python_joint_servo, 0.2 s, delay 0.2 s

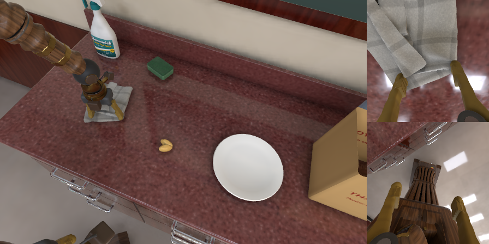R joints 154 2 58 113 -29 -57 71, 298 18 1143, 0 -1 -100, 0 -100 1, 100. L joints 133 38 -14 99 -28 -26 -129, 403 485 896, 2 -1 -100, 89 -45 2, 88. Torso joints 443. Camera 443 -20 1574, 25 47 -85, 92 -39 6
right.servo_j([2.692, 0.036, 1.014, 1.973, -0.499, -1.003, 1.244])
right.gripper.move(0.100)
left.servo_j([2.325, 0.659, -0.239, 1.725, -0.481, -0.456, -2.260])
left.gripper.move(0.088)
torso.move(0.443)

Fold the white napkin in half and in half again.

right.servo_j([2.690, 0.035, 1.013, 1.970, -0.499, -1.004, 1.243])
left.servo_j([2.311, 0.660, -0.225, 1.714, -0.480, -0.456, -2.258])
left.gripper.move(0.092)
